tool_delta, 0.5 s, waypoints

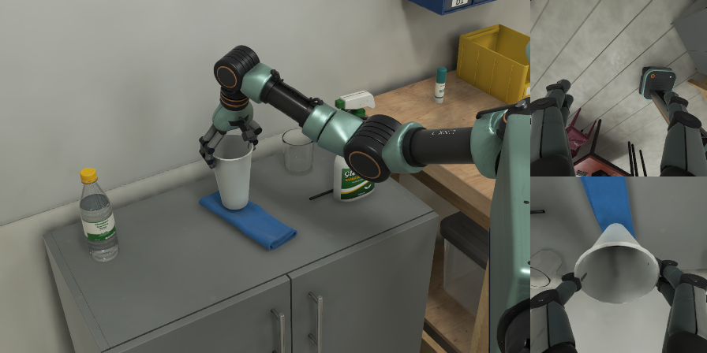R -103 816 1276, -13 97 22, -86 0 -50, 86, tips 0 -54 146, 12 48 147, -12 48 147. L -145 519 150, 0 100 0, 26 0 97, 126, tips 0 75 145, 12 -74 147, -12 -74 147. Camera 979, -2 57 82, 100 3 0

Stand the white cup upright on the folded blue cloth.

R502501502500500500485t500505501i500492500m500495500 L500500500500500500500
